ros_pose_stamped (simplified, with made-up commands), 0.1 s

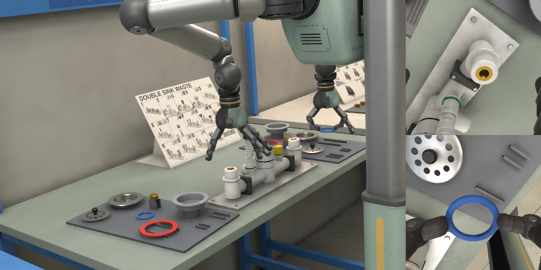R 300 -371 102, 0 0 -100, -83 -55 0, 45, tips 0 -33 130, 23 87 141, 0 30 130, -23 84 142. L 315 146 154, 0 0 -100, 86 51 0, 126, tips 0 76 145, 23 -100 131, 0 -74 147, -23 -102 129. Base. Camera -706 1397 641, 65 -72 -25, -75 -65 -9
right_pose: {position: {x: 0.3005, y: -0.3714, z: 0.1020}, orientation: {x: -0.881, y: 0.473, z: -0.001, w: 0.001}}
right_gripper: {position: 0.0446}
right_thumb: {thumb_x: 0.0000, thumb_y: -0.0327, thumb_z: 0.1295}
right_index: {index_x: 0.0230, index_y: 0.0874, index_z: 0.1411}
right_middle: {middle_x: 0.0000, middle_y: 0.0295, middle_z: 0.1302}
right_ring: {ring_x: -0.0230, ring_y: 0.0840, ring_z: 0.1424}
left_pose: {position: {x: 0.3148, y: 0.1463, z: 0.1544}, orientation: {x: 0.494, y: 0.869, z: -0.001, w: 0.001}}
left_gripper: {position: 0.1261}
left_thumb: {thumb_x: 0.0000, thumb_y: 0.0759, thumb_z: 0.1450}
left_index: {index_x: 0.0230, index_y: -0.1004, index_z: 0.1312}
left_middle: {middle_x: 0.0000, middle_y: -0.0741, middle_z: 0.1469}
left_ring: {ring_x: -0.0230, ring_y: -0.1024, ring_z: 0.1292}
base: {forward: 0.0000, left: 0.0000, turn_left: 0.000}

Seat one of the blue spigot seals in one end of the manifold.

right_pose: {position: {x: 0.3121, y: -0.3258, z: 0.1140}, orientation: {x: -0.881, y: 0.473, z: 0.001, w: 0.000}}
right_gripper: {position: 0.0296}
right_thumb: {thumb_x: 0.0000, thumb_y: -0.0304, thumb_z: 0.1292}
right_index: {index_x: 0.0230, index_y: 0.0914, index_z: 0.1381}
right_middle: {middle_x: 0.0000, middle_y: 0.0260, middle_z: 0.1285}
right_ring: {ring_x: -0.0230, ring_y: 0.0837, ring_z: 0.1426}
left_pose: {position: {x: 0.3148, y: 0.1462, z: 0.1544}, orientation: {x: 0.495, y: 0.869, z: -0.001, w: 0.001}}
left_thumb: {thumb_x: 0.0000, thumb_y: 0.0765, thumb_z: 0.1447}
left_index: {index_x: 0.0230, index_y: -0.1034, index_z: 0.1282}
left_middle: {middle_x: 0.0000, middle_y: -0.0745, middle_z: 0.1468}
left_ring: {ring_x: -0.0230, ring_y: -0.1022, ring_z: 0.1293}
base: {forward: 0.0001, left: -0.0001, turn_left: 0.000}
